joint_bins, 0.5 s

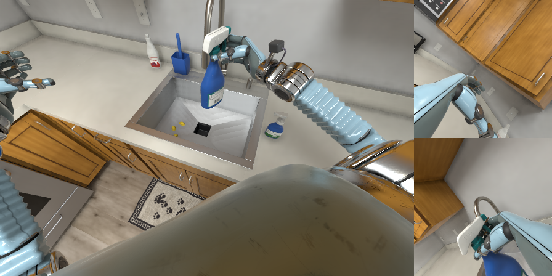R joints -8 56 8 133 29 -32 109, 495 -252 1237, 46 85 -24, 88 -46 6, 25, tips 16 63 130, 25 106 128, 7 103 128, -11 102 122, -28 99 106. L joints 15 25 14 114 43 -42 66, 595 240 1253, 48 -86 -16, -87 -47 -14, 108, tips 16 -23 126, 25 -155 127, 7 -155 127, -11 -156 122, -28 -156 103. Torso joints 538. Camera 81 -29 1482, 48 -22 -85, -42 -91 0

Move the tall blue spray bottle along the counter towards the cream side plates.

206 107 57 113 122 110 121 23 128 128 128 128 128 128 128 128 128 128 129 129 128 128 128 123 111 134 111 93 130 135 255 128 128 128 128 128 128 128 128 128 128 128 128 128 128 128 128
